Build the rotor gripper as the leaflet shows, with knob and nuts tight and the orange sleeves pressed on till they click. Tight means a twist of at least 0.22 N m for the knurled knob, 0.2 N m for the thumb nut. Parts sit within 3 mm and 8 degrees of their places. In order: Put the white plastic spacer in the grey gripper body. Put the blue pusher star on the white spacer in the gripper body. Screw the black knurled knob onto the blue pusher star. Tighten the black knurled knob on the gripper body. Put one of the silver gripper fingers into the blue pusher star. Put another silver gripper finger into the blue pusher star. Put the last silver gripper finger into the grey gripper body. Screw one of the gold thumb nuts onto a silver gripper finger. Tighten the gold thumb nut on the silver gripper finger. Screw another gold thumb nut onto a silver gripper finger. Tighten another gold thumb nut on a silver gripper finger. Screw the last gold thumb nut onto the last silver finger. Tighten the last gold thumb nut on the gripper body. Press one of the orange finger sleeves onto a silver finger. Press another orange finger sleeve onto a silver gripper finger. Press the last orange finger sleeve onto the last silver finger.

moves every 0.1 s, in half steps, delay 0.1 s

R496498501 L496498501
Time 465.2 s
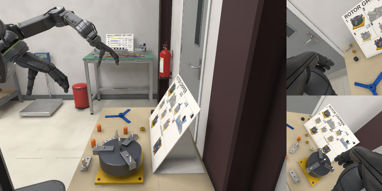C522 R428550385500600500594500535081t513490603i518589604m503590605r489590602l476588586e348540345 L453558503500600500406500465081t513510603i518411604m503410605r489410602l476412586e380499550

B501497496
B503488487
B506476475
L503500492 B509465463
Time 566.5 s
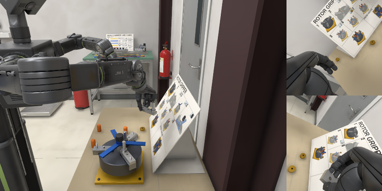C522 R498585423500600500557500582016t514522604i519551606m505551605r491536547l482535543e449529345 L468582515500600500404500529055t513495604i520427606m506427605r492466556l482467550e389537576

Rt500526491i499485495 B488482454
B491487467
B495493482
hold
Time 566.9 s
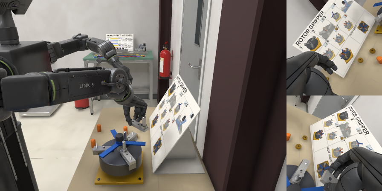C522 R490585399500600501567500574016t512522605i520551606m505551605r491536547l482535543e429529326 L472582493500600500409500541055t513495604i520427606m506427605r492466556l482467550e403537563

Rt503526490i498487495
hold
hold
hold
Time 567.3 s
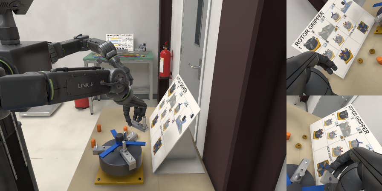C522 R490585399500600500567500574016t511522604i521550606m505552605r491536547l482535543e427529325 L472583494500600500409500541055t513495604i520427606m506427605r492466556l482467550e404537562

R470498498500490500500
R445500500500478500500
R418502501500466500500
R405504500500460500500
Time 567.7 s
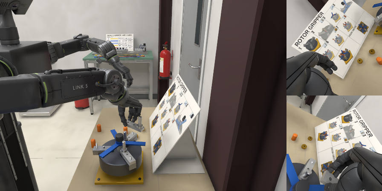C522 R484585399500600500561500579016t511522604i521550606m505552605r491536547l482535543e426530323 L472582493500600500409500541055t513495604i520427606m506427605r492466556l482467550e404537562

R401510498500456500500t505526490
R404516498500456500500
R411524500500454503500e468516478
R419532500500454503500e478516485
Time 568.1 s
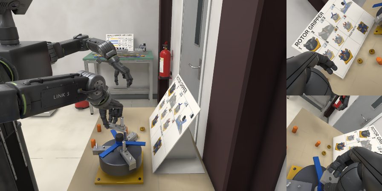C522 R470586399501600500542500591016t512522604i521550606m505552605r491536547l482535543e418534317 L472582493500600500409500541055t513495604i520427606m506427605r492466556l482467550e404537562

R435544499500456503500e490516496
R450556500500458500500
R470558501500464500500
R484550501500472500500
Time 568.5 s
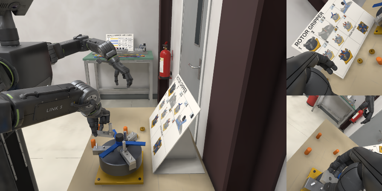C522 R457595399500600500513500599016t512522604i521551606m505552605r491536547l482535543e415537316 L472582493500600500409500541055t513495604i520427606m506427605r492466556l482467550e404538562

R494532500500484500500
R497514500500492500500
hold
hold
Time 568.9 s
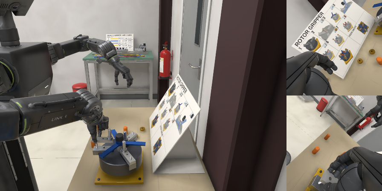C522 R456601399500600500503500600016t512522604i521551606m505552605r491536547l482535543e417539316 L472582493500600500409500541055t513495604i520427606m506427605r492466556l482467550e404538562

hold
R497500500
R496502501499502499500
R494504503499504496500
R496506504499502496500
R496508501
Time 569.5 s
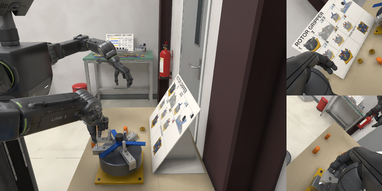C522 R456601399500600500503500600016t512522604i521551606m505552605r491536547l482535543e417539316 L472582493500600500409500541055t513495604i520427606m506427605r492466556l482467550e404538562

R497510500499500499500
R499510499
R499508499
R497508500
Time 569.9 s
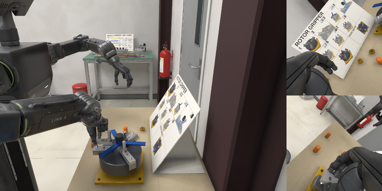C522 R456603399502600499504501600016t512522604i521551606m505552605r491536547l482535543e417540317 L472582493500600500409500541055t513495604i520427606m506427605r492466556l482467550e404538562

R497506500
R497506500
R499508501
R499498499
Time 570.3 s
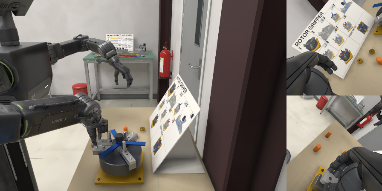C522 R456604399502600499504501600016t512522604i521551606m505551605r491536547l482535543e417540317 L472582493500600500409500541055t513495604i520427606m506427605r492466556l482467550e404538562

R499498499t505526491
hold
hold
hold
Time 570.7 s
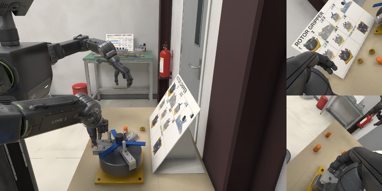C522 R456604399502600499504501600016t513522604i521550606m505551605r491536547l482535543e417540317 L472582493500600500409500541055t513495604i520427606m506427605r492466556l482467550e404538562

hold
R497488500
R497478500
R499478501
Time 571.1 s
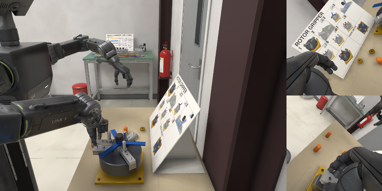C522 R456604399502600499504501600016t513522604i521551606m505551605r491536547l482535543e417540317 L472582493500600500409500541055t513495604i520427606m506427605r492466556l482467550e404538562

hold
hold
R499498499
hold
hold
